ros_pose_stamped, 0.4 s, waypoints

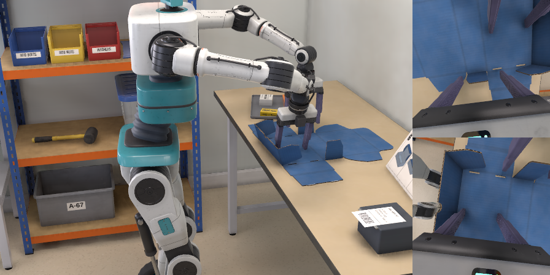R 472 5 17, -4 25 -97, 99 16 0, 94. L 549 154 52, 0 0 -100, -99 -16 0, 110. Base. Camera 26 -1814 857, 7 92 -40, 100 -9 -2
right_pose: {position: {x: 0.4724, y: 0.0051, z: 0.0173}, orientation: {x: -0.641, y: -0.757, z: -0.084, w: 0.099}}
right_gripper: {position: 0.0941}
left_pose: {position: {x: 0.5493, y: 0.1544, z: 0.0524}, orientation: {x: 0.763, y: -0.646, z: 0.000, w: 0.001}}
left_gripper: {position: 0.1097}
base: {forward: 0.0000, left: 0.0000, turn_left: 0.000}

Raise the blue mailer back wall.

right_pose: {position: {x: 0.4724, y: 0.0051, z: 0.0055}, orientation: {x: -0.641, y: -0.757, z: -0.085, w: 0.099}}
left_pose: {position: {x: 0.5358, y: 0.1532, z: 0.0582}, orientation: {x: 0.765, y: -0.644, z: 0.000, w: 0.001}}
base: {forward: 0.0000, left: 0.0001, turn_left: 0.000}
